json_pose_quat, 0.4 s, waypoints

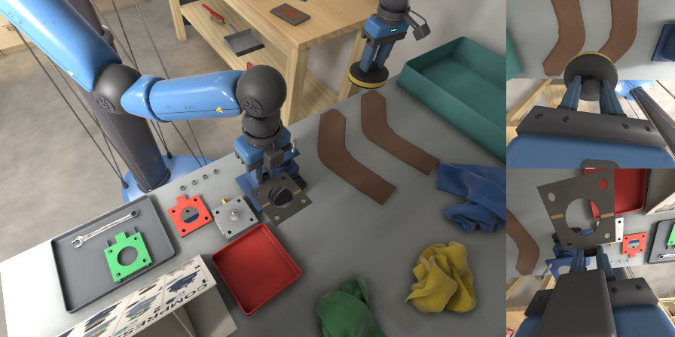R 605 -142 1075, 3 2 -100, -44 -90 -4, 23. L 688 298 1107, 0 0 -100, -60 -80 0, 36. Base. Camera 763 -446 1589, -29 49 -82, 86 51 0
{"right": {"position": [0.605, -0.142, 1.075], "rotation": [0.015, -0.974, 0.226, -0.013], "gripper": 0.023}, "left": {"position": [0.688, 0.298, 1.107], "rotation": [0.001, 0.948, -0.319, 0.001], "gripper": 0.036}, "base": [0.000, 0.000, 0.000]}

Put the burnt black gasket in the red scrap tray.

{"right": {"position": [0.619, -0.241, 0.958], "rotation": [0.004, -0.977, 0.212, -0.005], "gripper": 0.000}, "left": {"gripper": 0.000}}
